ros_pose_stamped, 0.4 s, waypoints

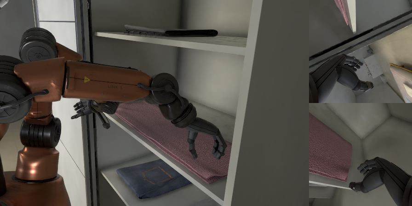R 600 38 1066, 12 4 -99, 94 31 12, 40, tips 13 13 105, 18 66 105, 4 66 106, -10 66 102. L 75 342 1013, -87 -16 -47, 22 -97 -8, 53, tips 13 -7 105, 18 -72 105, 4 -72 106, -11 -73 102. Camera 567 -532 1373, -17 94 -30, 98 19 3
right_pose: {position: {x: 0.5999, y: 0.0377, z: 1.0660}, orientation: {x: 0.585, y: 0.808, z: 0.052, w: 0.035}}
right_gripper: {position: 0.0396}
right_thumb: {thumb_x: 0.0129, thumb_y: 0.0134, thumb_z: 0.1046}
right_index: {index_x: 0.0176, index_y: 0.0658, index_z: 0.1052}
right_middle: {middle_x: 0.0036, middle_y: 0.0655, middle_z: 0.1057}
right_ring: {ring_x: -0.0103, ring_y: 0.0660, ring_z: 0.1022}
left_pose: {position: {x: 0.0749, y: 0.3418, z: 1.0128}, orientation: {x: 0.848, y: 0.114, z: -0.516, w: 0.024}}
left_gripper: {position: 0.0530}
left_thumb: {thumb_x: 0.0125, thumb_y: -0.0066, thumb_z: 0.1045}
left_index: {index_x: 0.0180, index_y: -0.0721, index_z: 0.1053}
left_middle: {middle_x: 0.0035, middle_y: -0.0722, middle_z: 0.1057}
left_ring: {ring_x: -0.0108, ring_y: -0.0727, ring_z: 0.1022}

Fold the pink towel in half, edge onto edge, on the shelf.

right_pose: {position: {x: 0.5998, y: 0.0376, z: 1.0661}, orientation: {x: 0.585, y: 0.808, z: 0.052, w: 0.035}}
right_gripper: {position: 0.0390}
right_thumb: {thumb_x: 0.0131, thumb_y: 0.0134, thumb_z: 0.1046}
right_index: {index_x: 0.0176, index_y: 0.0652, index_z: 0.1054}
right_middle: {middle_x: 0.0033, middle_y: 0.0657, middle_z: 0.1053}
right_ring: {ring_x: -0.0103, ring_y: 0.0658, ring_z: 0.1022}
left_pose: {position: {x: 0.0576, y: 0.3216, z: 1.0280}, orientation: {x: 0.789, y: 0.076, z: -0.601, w: 0.099}}
left_gripper: {position: 0.0694}
left_thumb: {thumb_x: 0.0127, thumb_y: 0.0019, thumb_z: 0.1045}
left_index: {index_x: 0.0180, index_y: -0.0807, index_z: 0.1053}
left_middle: {middle_x: 0.0035, middle_y: -0.0804, middle_z: 0.1057}
left_ring: {ring_x: -0.0108, ring_y: -0.0809, ring_z: 0.1023}
